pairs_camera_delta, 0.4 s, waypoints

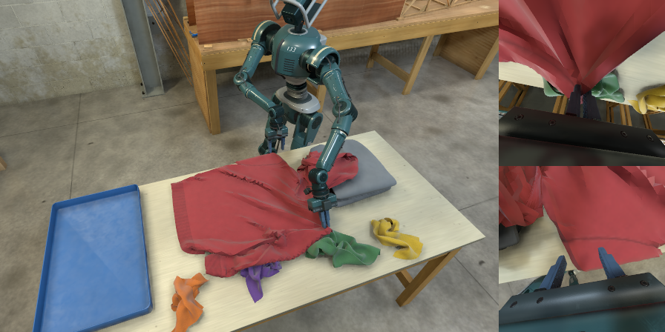R 142 -91 1586, 4 84 54, -94 22 -26, 60. L 316 242 1245, 20 96 19, 94 -24 24, 7. Base. Camera 1938, 0 -71 -70

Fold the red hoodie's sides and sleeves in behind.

R: position x=+12 y=+13 z=+1 rotation rx=+0.0 ry=+0.3 rz=-0.4 | L: position x=+1 y=-1 z=+0 rotation rx=-0.1 ry=-0.1 rz=-0.1 grip=-1 | base forward=+1 left=+0 turn_left=+0.0
